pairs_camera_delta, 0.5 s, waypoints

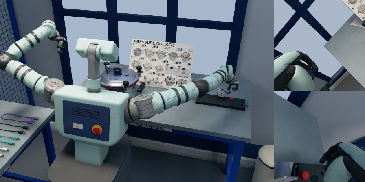R 570 10 1903, 1 85 52, 84 -29 46, 18, tips 13 18 91, 14 60 91, 5 36 62. L -441 -239 1902, 2 85 52, -29 50 -81, 25, tips 13 -14 91, 13 -65 92, 6 -37 63. Base. Camera 1924, -1 -85 -52

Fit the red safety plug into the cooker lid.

R: position x=+3 y=+37 z=+23 rotation rx=+0.0 ry=-0.5 rz=-0.2 grip=-1 thumb thumb_x=+0 thumb_y=+0 thumb_z=+0 index index_x=+0 index_y=+0 index_z=+0 middle middle_x=+0 middle_y=+0 middle_z=-1 | L: position x=+0 y=+0 z=+0 grip=+1 thumb thumb_x=+0 thumb_y=+0 thumb_z=+0 index index_x=+0 index_y=-1 index_z=+0 middle middle_x=+0 middle_y=+0 middle_z=-1 | base forward=+0 left=+0 turn_left=+0.0
